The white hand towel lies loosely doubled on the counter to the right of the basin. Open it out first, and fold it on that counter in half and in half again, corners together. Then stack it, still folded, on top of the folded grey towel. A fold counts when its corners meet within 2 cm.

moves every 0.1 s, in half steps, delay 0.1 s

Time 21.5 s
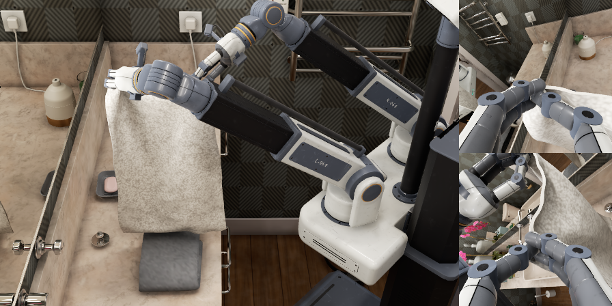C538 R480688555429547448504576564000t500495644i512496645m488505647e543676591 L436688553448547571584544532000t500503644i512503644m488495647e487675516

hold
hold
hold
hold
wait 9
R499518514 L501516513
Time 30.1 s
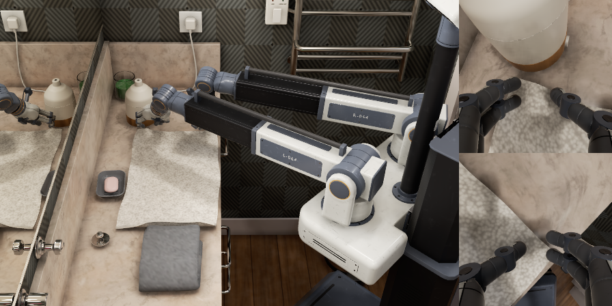C538 R481811681492595531558479579018t500483643i512518645m488518645e510754655 L433812681466579551593521530032t500525645i512476647m488476647e474762635

R521490496494460499500t500494502 L501492494500462498500
R521492498494462499500 L503492495500462498500
R521492498492462498500 L503492496500462498500
R519492496492462498500 L501492494500462498500
R519490496492462500500 L501492494500464498500
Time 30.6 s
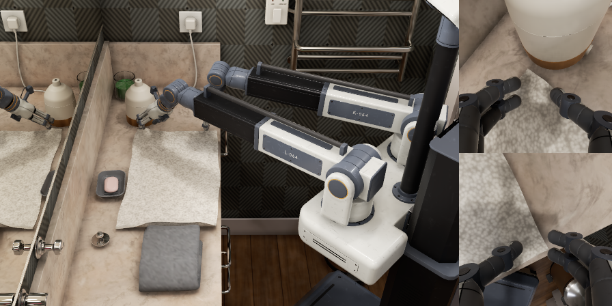C538 R485810680485596522530483594028t500477645i512522646m488522646e518753658 L433811679454580539580519557032t500525645i512476647m488476647e480761639

R521490496494462501500 L501490494502464498500
R521490496494462499500 L501492496502462498500
R519490498494462499500 L501492496501462496500
R519492498492462498500 L501492496501462496500
R519492496492462498500 L501492494500462498500
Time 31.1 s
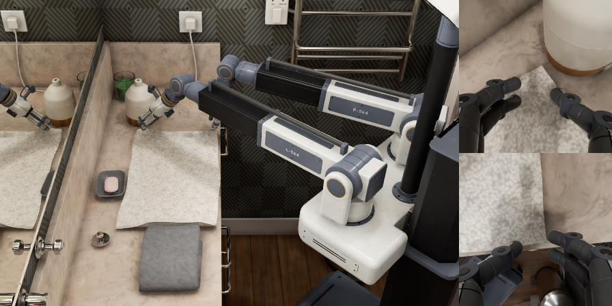C538 R490808679479597509493490599028t500477645i512522646m488522646e526751664 L432809678445581521555516582032t500525645i512476647m488476647e484759647

R519492498494466499500 L501494496500468498500
R515492499496472499500 L501494496500474498500
R509494498498484500500 L500494498500484498500
L502496498
hold
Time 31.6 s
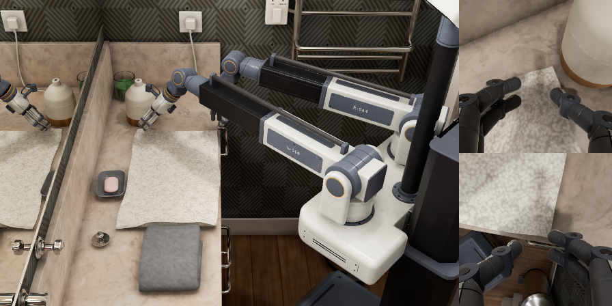C538 R492807678479598502473493596028t500477645i512522646m488522646e528750667 L432809677444582511539515591032t500525645i512476647m488476647e484758652

hold
R488516498500498500500 L489514506498504500500
R477534495 L477532512498508498500
R475542495 L472542515500508498500
R480540496500498500500 L479540510500506498500
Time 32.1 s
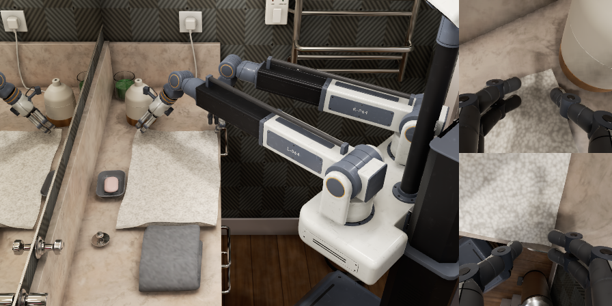C538 R488813678479598501472493596028t500477645i512522646m488522646e525754667 L428815679445583512542515589032t500525645i512476647m488476647e480763654

R491536496 L489536504
R496530497 L496530501
R500516498 L500516500
hold
R500502500
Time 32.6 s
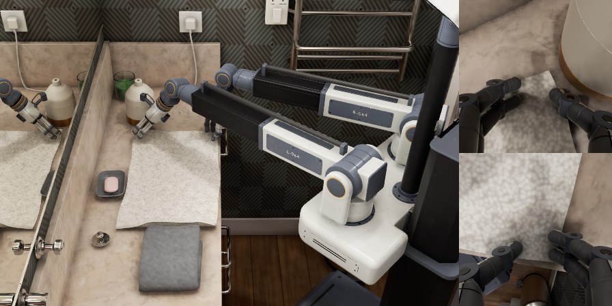C538 R487819677479598501471493596027t500477645i512522646m488522646e523760667 L427820680445583513544514589031t500524645i512476647m488476647e477768655

hold
Lt500502501
R500504500
R500506500
Rt500499501 Lt500503501
hold
Lm500501500
Rm500501501
Rt500503501i500496501m500497501 Lt500498501i500504500m500504500
R501506496502496500500t500504500i500496500m500496500 L501506496496504501500t500496501i500505500m500505500
R501506494502492500500t500505500i500495500m500495500 L499506494494506501500
R502506492504490499500t500505500i500494500m500495500 L498506491492508500500t500495500i500505500m500505500
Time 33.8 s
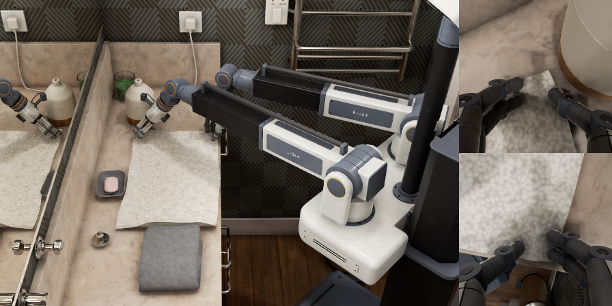C538 R487819677479598501469492595021t500481645i512519647m488519647e523760667 L427820680445582514546516588025t500521646i512480647m488479647e478768654

R501506494504488499500t500504500i500495500m500495500 L498508489492508500500t500495500i500505500m500505500
R502506492504486499500t500504500i500495500m500495500 L498508489491508502500t500495500i500505500m500505500
R502506492504482501500t500504501i500494500m500495500 L498506489489510502500t500496500i500505500m500505500
R502506492506480499500t500503501m500495500 L498506491487514501500t500496500i500505500m500505500
R502506492506476499500t500503501i500494500 L500506492487516501500t500497501i500505500m500504500
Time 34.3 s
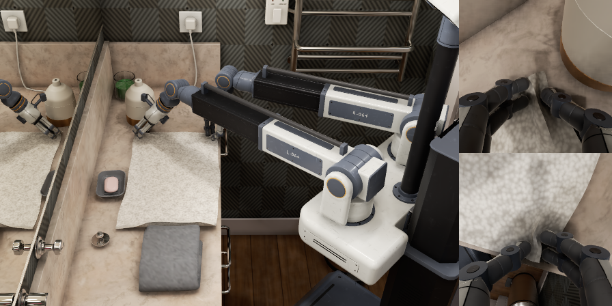C538 R487819675479598502456489589007t500488645i512511647m488513646e523760664 L426820678445583513553523582010t500513645i512486647m488487646e477768653

R502506492508470500500t500504500i500494499m500495500 L500506492485518501500t500497501i500505500m500504501
R502506492508468500500i500494499 L500506492483520503500t500497501i500505500m500504501
R501506494506478499500t500503501i500494500m500495500 L499506494481522502500t500497501i500505500m500504501
Rt500503501i500494500m500499500 L499506496483522503500t500496501i500506500m500505500
Rt500503501i500493499 L499506496487514501500t500496500i500506499m500506499
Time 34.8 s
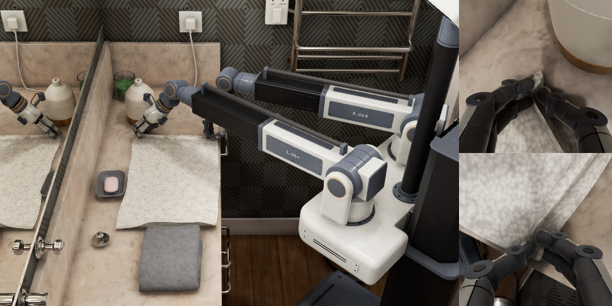C538 R487819673479598503440484578000t500493645i512508648m488512647e524760662 L426820677445583512566534567001t500509646i512491648m488490648e477768653

Rt500505498i500492497m500493498 Lt500501500i500508499m500508499
Rt500517491i500482491m500482493 Li500509499m500503499
Rt500527482i500473484m500474487 Lt500487494i500512495m500512495
Rt500529480i500471483m500472486 Lt500475487i500519489m500520489
Rm500473486 L500508498t500467479i500525483m500527484
hold
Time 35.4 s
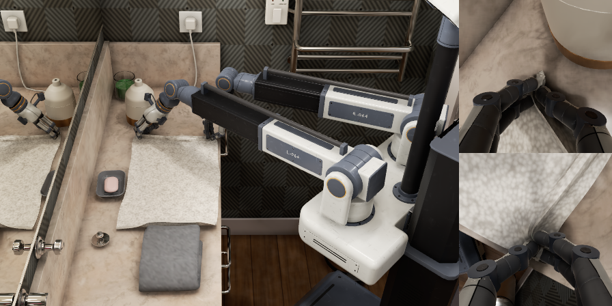C538 R487819673479598503440484578000t500495644i512506647m488510647e524760662 L426820677445583511567536565000t500508645i512495648m488492648e477768653

Lt500472481i500519488
Ri500473484 Li500513492m500527485
hold
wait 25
R500484498 L500482498
R498460500 L502458498
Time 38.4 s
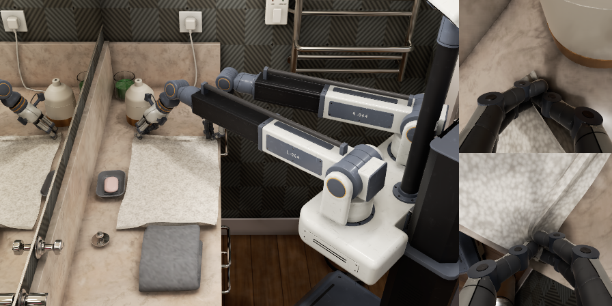C538 R487819674478598504440484578000t500495644i512506647m488510647e524760662 L426820677445583510567536565000t500504644i512505642m488492647e478768653

R498430500498506500500 L507428497504498499500
R498410500496516499500 L509410498509494498500
R498402500494526501500 L507402495513492497500
R498404500492532500500 L503400496517490495500
R500406500492536500500 L503402496520488494500
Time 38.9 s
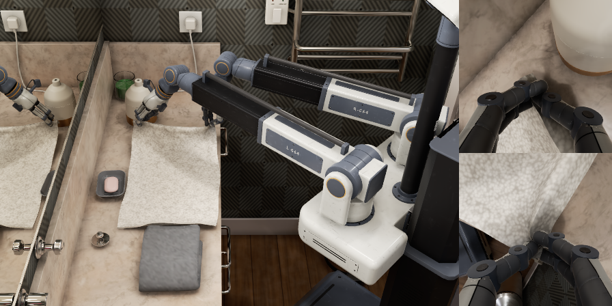C538 R486800673479598503450487586000t500495644i512505647m488510647e522742663 L427801676446583514565530570000t500504644i512505642m488492647e478749650

R498406500492538500500 L503404496520486494500
R498406500492538500500 L503404496520486494500
R498408500492536500500 L503404495520486494500
R501410496489536502500 L502406490520486494500
R501416486489536502500 L502414482516486491500
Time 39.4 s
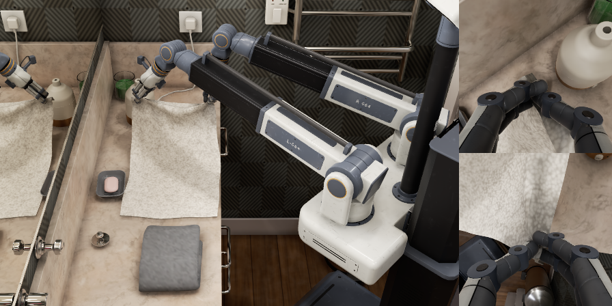C538 R485776673480598502481494598000t500495644i512505647m488510647e521722664 L428777676449583522557514581000t500503644i512505642m488492647e477728645

R501448457490528500500 L502446453508486483500
R501486427490516500500 L502482425499486475500
R504516413492506500500 L503514409494488470500
R504530411493502503500 L503528409492490472500
R506540411495500505500 L503538411489490473500
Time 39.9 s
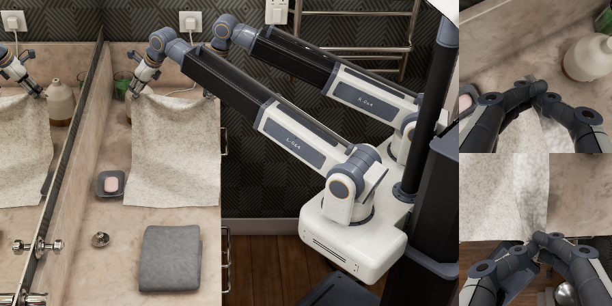C538 R485770659479598497498502600000t500495644i512504647m488510647e522719651 L428770660463591519548502588000t500503644i512505642m488492647e469721633

R506544413496500509500 L503542411489488473500
R506544413497500514500 L503542411491488474500
R506542411496500518500 L503542411492488478500
R509540410495498522500 L503538411494488480500
R508538412495498525500 L505536409494488482500
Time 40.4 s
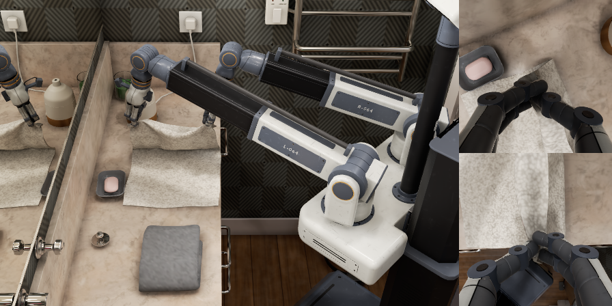C538 R486782636468595494498505600000t500495644i512504647m488510647e531732634 L428782637482598509539499592000t500503643i512505642m488492647e460728618

R508534416494500527500 L504532413495488487500
R508530422493500525500 L504528421494488489500
R507522440494500519500 L503520439496490491500
R505514458497500514500 L503514458497494493500
R503506478498500508500 L503506478499498496500
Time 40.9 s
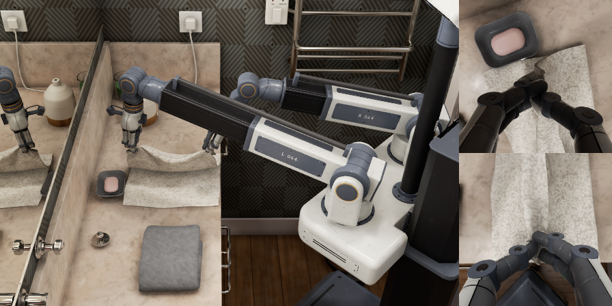C538 R486790617450586490496509600000t500495644i512504647m488509647e542742621 L428790617492600503530499595000t500503643i512505642m488491647e456733605

R504500493499500504500
hold
hold
hold
hold
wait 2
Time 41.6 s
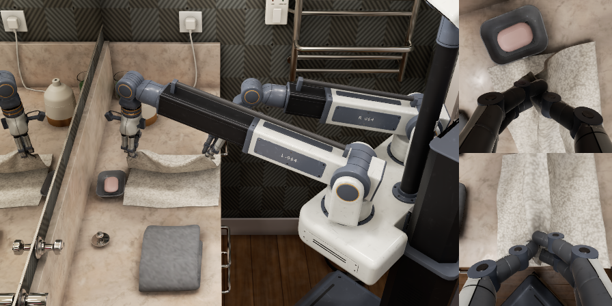C538 R486791615448585490496509599000t500495644i512504647m488509647e543743620 L428790615494600503530499595000t500503643i512505642m488491647e455733604

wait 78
R506514491499500504500 L503512496499496504500
R508532483498500508500 L500530490499494506500
R512550474498500512500 L499550484498492510500
R513560468497500514500 L496560479498490510500
R515564466497500514500 L497562477500488510500
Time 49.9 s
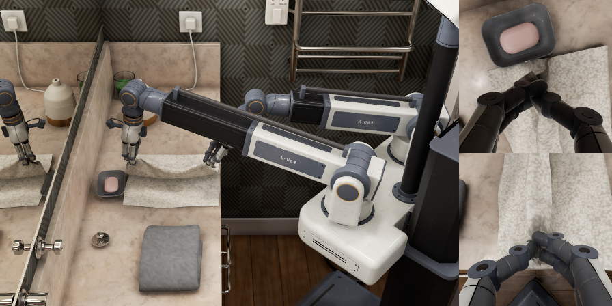C538 R488800610442581489495510599000t500495644i512504647m488509647e548753617 L428800612488599501524502597000t500503643i512505642m488491647e458742602

R513558468498500512500 L497560477500490510500
R512550474498500508500 L498552481500490508500
R508542481499500506500 L497546485501492504500
R507534487 L499536487502494502500
R504526489 L500528490
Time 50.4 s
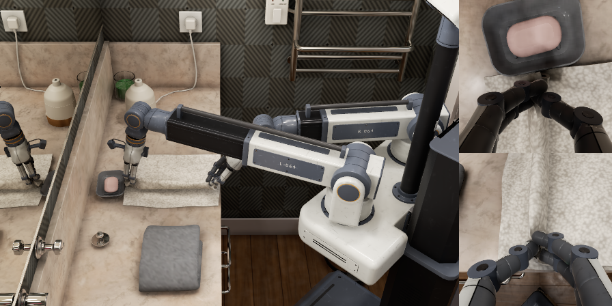C538 R489813604437577488495511599000t500495644i512504647m488509647e553764613 L426813608483599501517502599000t500503643i512505642m488491647e460752599

L501514494
R502502498 L502504498500498500500
hold
hold
hold
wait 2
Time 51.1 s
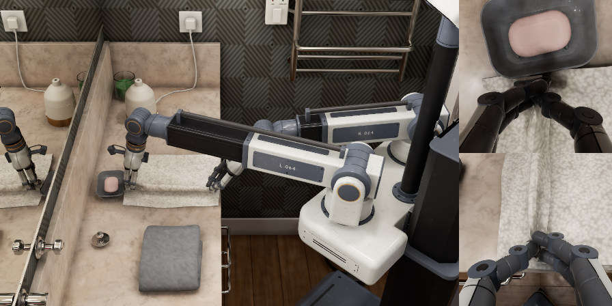C538 R489815603437577488494511599000t500495644i512504647m488509647e553767612 L426816607483598501515502599000t500503643i512505642m488491647e460756598

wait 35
Rt500525483i500477486m500477488 Lt500477484i500510493m500525486
Rt500511492i500491493m500489494 Lt500491493i500498499m500512493
Rt500491500i500509499m500505499 Lt500510500i500481503m500495498
Rt500483501i500517499m500511500 Lt500519502i500480504m500488499
Rt500481502i500518500m500513500 Lt500521503i500478505m500487500
Ri500513501m500510501 Lt500519503i500484503
Rt500495501i500505501m500504501 Lt500513502m500496501
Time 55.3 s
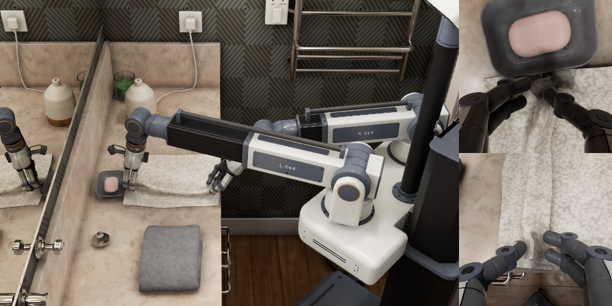C538 R489815603437577488494511599026t500477645i512521646m488521646e553767612 L426816607483599501515502599024t500522645i512483646m488479646e460756598

Rt500501500 Li500495501
Rt500504499i500498499m500498499 Lm500501500
Rt500509497i500493498m500493498 Lt500501500i500497501
Rt500511496i500491497m500491497 Lt500498500
Rt500507498i500494499m500494499 Lt500497500
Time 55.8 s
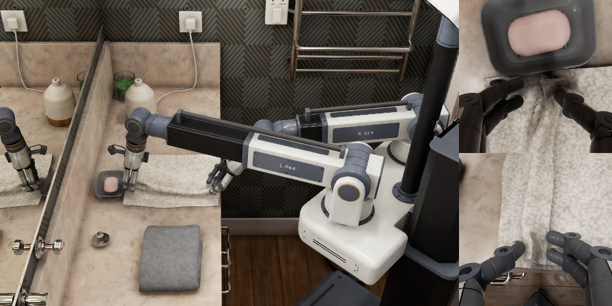C538 R489815603437577488494511599016t500484643i512517645m488517645e553767612 L426816607483599501515502599033t500529646i512479647m488479647e460756598

Rt500502500i500498500 Lt500496500
Rt500498502m500500501 Lt500496500
Ri500501501m500501501 Lt500496500
Rt500498501 Lt500496500
Ri500501501 Lt500496499i500499500
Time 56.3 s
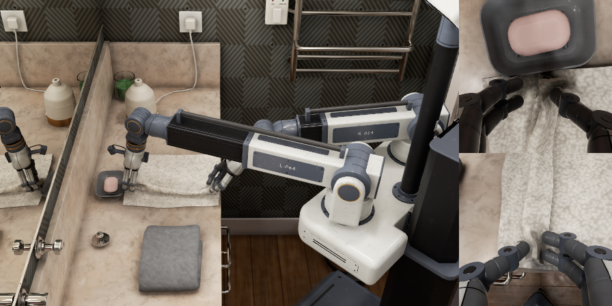C538 R489815603437577488494511599013t500484644i512515645m488515646e553767612 L426816607483599501515502599028t500524646i512478647m488479647e460756598

Rt500499501
Rt500499501m500501501
Rt500499501
Li500500501
R502492502498500500500t500502499i500498500m500498499 L503492507500500498500t500496500i500505500m500505500
R496480509496498499500 L505480517501496496500
R489474522491496496500 L506476538500488490500t500494498i500506498m500505498
R480478537483494494500t500501500m500499500 L509484563500480482500t500484494i500513496m500513496
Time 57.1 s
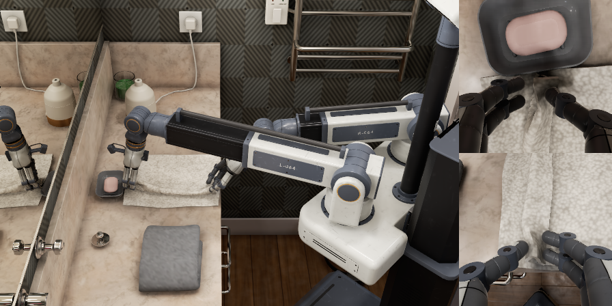C538 R489813604438577486494513599013t500484644i512515646m488514646e552764615 L427814609485599501513501599019t500518645i512482647m488483647e458753601

R477492542479492493500t500498501i500502501m500502501 L511500574501478478500t500497499i500503499m500503499
R480506535483494494500 L510514561500482482500t500496499i500504499m500504499
R489516514488496498500 L508520530501488488500t500499500i500503500m500503500
R498520489494498499500 L506520493t500499500i500502500m500502500
R503516468 L504514462t500501501i500500501m500500501
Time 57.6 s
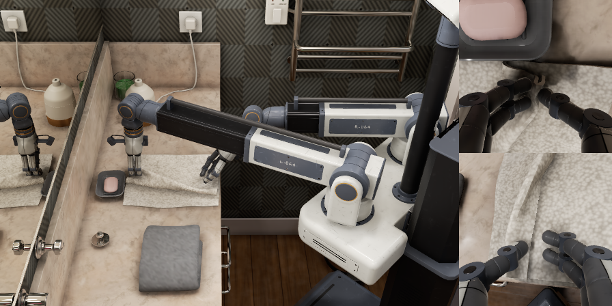C538 R484814611442577472490527596015t500483645i512516647m488516646e545766625 L429817622500600499498501600004t500510642i512489645m488490645e452756611

R503506456 L504506444
R504498452 L505500440t500502502i500499501m500498501
R504496450 L505498440
R503496449 L505498440
R503498449 L503496439t500501501
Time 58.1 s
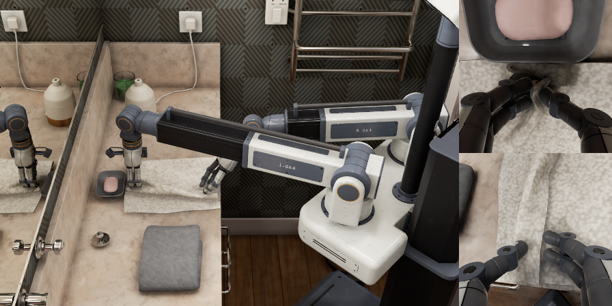C538 R484816600442577472490527596016t500483645i512516647m488516647e545767616 L429818609500600500499500600007t500512644i512488646m488489645e453757598

R502498451 L503496439
R504496452 L505496440m500499501
R504482460 L504484452
R502456480 L503456476
R500434508 L501434504
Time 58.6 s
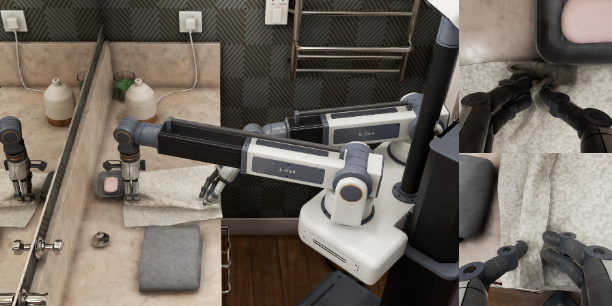C538 R485814588442577472490527596016t500483645i512516647m488516647e545764607 L429816594500600500498500600008t500513645i512488646m488488646e454754588

R500430537 L501428535
R502438547 L500436547
R502452541 L501452543
R501468525 L502470527
L502484511
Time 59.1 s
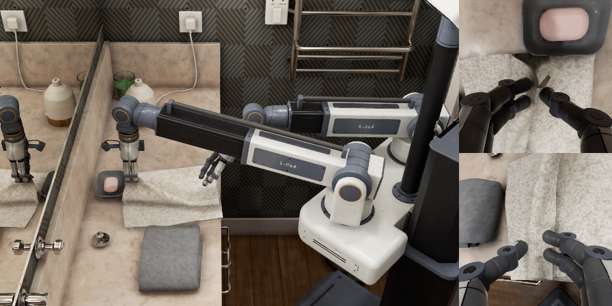C538 R484799596442577472490527596016t500483645i512516647m488516647e545753614 L429802602499600500499500600008t500513645i512488646m488488646e453742595

R502494502 Lt500505500i500495500m500496500
R502498500
Lt500504500
R502500509505496497500t500494500i500506500m500506500 L503500507500498500500t500506500i500493500m500493500
R504504528512490490500 L505504517500496500500t500506500
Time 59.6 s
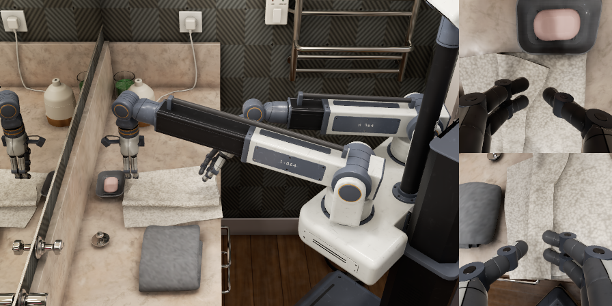C538 R484798597443577472489527596016t500483645i512516647m488516647e545753615 L429801603500600500498500600017t500518645i512484646m488484646e453742596

R505508546521486486500 L506506528500494500500
R504510556526482483500 L507508534500494500500m500497500
R504512560528480481500 L509510535498492500500
R504512560529480480500 L509510537498492500500
R504512560529480480500 L509510537500492500500
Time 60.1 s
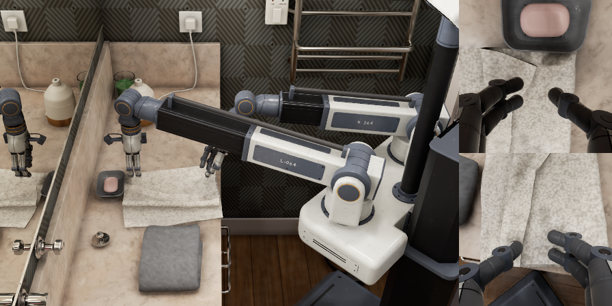C538 R485802610458589481478510597028t500477645i512522647m488522647e536750621 L431804611500600499493501600028t500523645i512479646m488478646e454745603

R504512560527480479500 L507510536500492500500
R504512556526482481500 L507510532500494500500
R504510548524486485500 L506508528498494500500
R503506533517490489500 L506504520
hold
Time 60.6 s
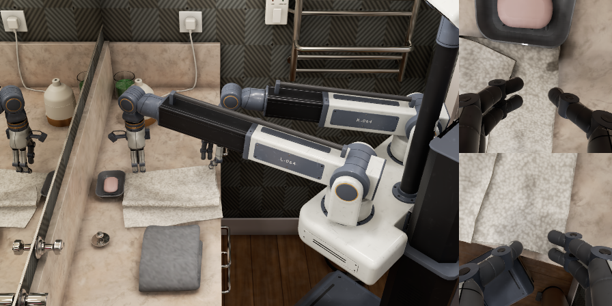C538 R486805624474597497463493593028t500477645i512522647m488522647e527749625 L432807619501600498487502599028t500523645i512478646m488478647e454747610

R503498505502498498500
L502496500
L502496500
R498506498i500501500 L500506498i500499500
R490526498500500502500 L495526495
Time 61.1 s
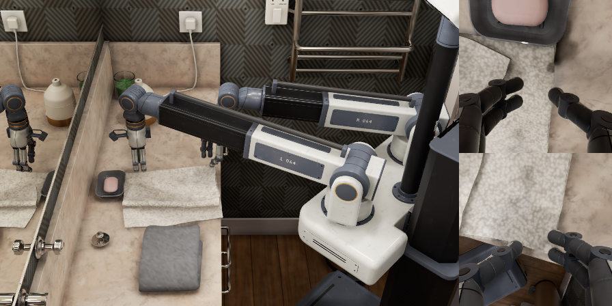C538 R486806626476597498462492592028t500477645i512522647m488522647e526749625 L432807620501600498486502599028t500523645i512478646m488478647e454748610

R484542497 L491542494500498502500
R486548497500500502500 L493546494
R492542498 L497542495
R498536500500500502500 L500536498
R500524500 L500524500
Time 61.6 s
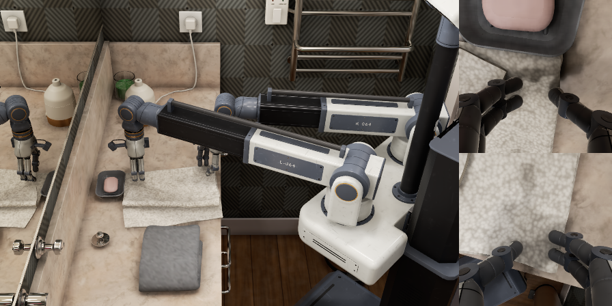C538 R483817625475597498462492592028t500477645i512523647m488522647e524759625 L430818618500600498486502599029t500523645i512478646m488478647e453757610

R502512500500500502500 L502510500
Rm500501500
Rt500499501 Li500500501
Rt500498501 Lt500501501
R502502498500498500500t500503501i500494500m500496501 L502502498t500496500i500504500m500504500
R503502496502494500500t500504501 L503502496i500505500
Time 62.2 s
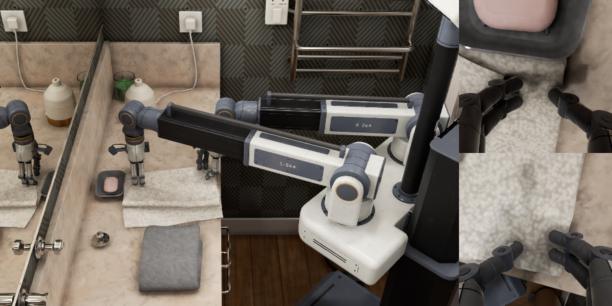C538 R483819625474597498462492592028t500477645i512523647m488522646e524760625 L430820618500600498486502599028t500523645i512478647m488478646e453758610

R501502494504492501500t500504500 L503502495t500495500m500504500
R502504492504490499500t500505500i500494500m500494500 L501502494t500496500i500504500m500504500
R504504493504488499500t500505500i500494500m500494500 L502502492t500496500i500505500m500504500
R504504493504486501500i500494499 L504502493t500496500m500504500
R504504493506482501500t500504500i500494499m500494499 L504502493498500500500t500496500i500504500m500504500
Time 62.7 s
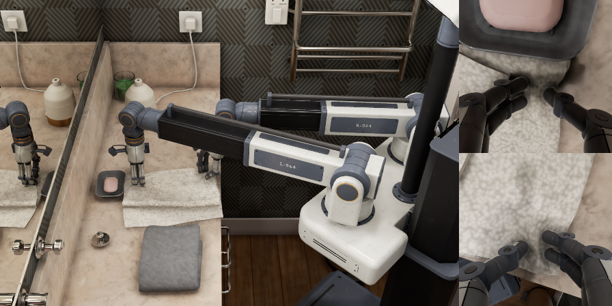C538 R483819623474597499453489588012t500485645i512513647m488516647e525760623 L430820617500600498486502599015t500516645i512485646m488485646e453758608

R502504490506478499500t500504500i500494499m500494499 L501502494t500496500i500504500m500504500
R502504490508476500500t500504501i500495500m500494500 L501502494496500497500t500496501i500504501m500503501
R504502491510472500500t500504501i500495500 L504502493t500496501i500504501m500503501
R504504493510472500500t500504501i500494500m500495500 L504502493496500499500t500495500i500505500m500504500
R503504495506480499500t500505500i500493499m500493499 Lt500499500i500506500m500505500
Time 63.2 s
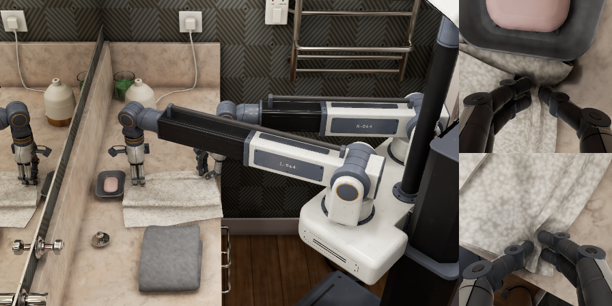C538 R484819622474596500435482574003t500491646i512510648m488513648e525760621 L431820615501600496486504599007t500513646i512490647m488488647e453758608

R503504496502490500500t500506500i500495499m500497499 L501504496t500499499i500506500m500506500
R502506498500496500500t500511495i500488495m500489496 Li500506499
R502506498t500523486i500478489m500479490 Li500507499m500507499
Rt500532478i500470483m500470485 Li500507499m500508499
Li500503499m500504499
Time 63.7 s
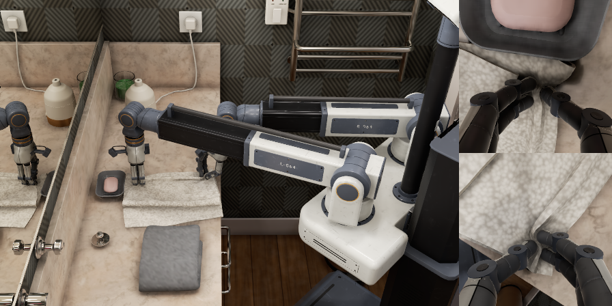C538 R484819621473596500432481571000t500494645i512509648m488510647e525760620 L431819615501600495486505599005t500515646i512494648m488492648e453758608

Lt500486494i500511494m500512494
Lt500474487i500519489m500521489
Lt500466480i500526485m500528484
Lm500526485
hold
R504494499498500498500 L502494498
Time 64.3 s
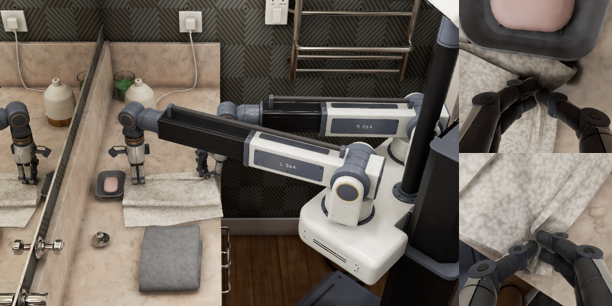C538 R484819621473596500432481571000t500494645i512509648m488510647e525760620 L431820615501600495486505599000t500511645i512496647m488495647e453758608

R507476497493504496500 L507476497504500501500
R508454491486506497500m500474486 L511452494508502502500
R512428484480510496500 L515424487509504504500t500471482
R511412476480512496500 L513410478509506504500
R507406465482510496500 L509404469509506504500
